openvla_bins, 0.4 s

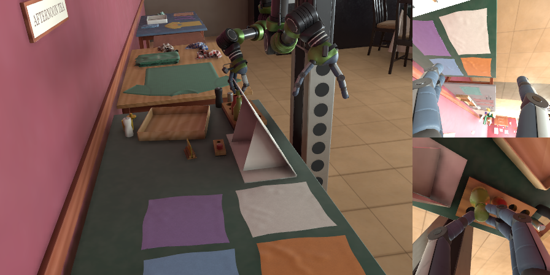R 149 -214 1763, 6 88 47, -63 -34 70, 15, tips 0 -18 144, 12 16 146, -12 14 146. L 346 -137 1175, -8 100 -2, 99 7 -10, 126, tips 0 75 145, 12 -74 147, -12 -74 147. Base. Camera 743, -7 -90 -42

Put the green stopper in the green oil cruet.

129 135 131 128 128 128 1 128 128 128 128 128 128 128 128 128 128 128 128 128 128 128 255 128 128 128 128 128 128 128 128 128 128 128 128
